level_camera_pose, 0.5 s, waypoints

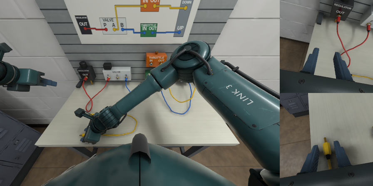R -251 440 171, -70 72 -2, -3 -1 100, 34. L -395 254 314, -2 78 63, 100 1 1, 34. Base. Head 0 45. Camera 456, 0 70 71, 100 0 0
R437610293430572498497499600034 L401564329498578563600501501034 B500500500 E500500

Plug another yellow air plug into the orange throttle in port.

R437610293430572498497499600000
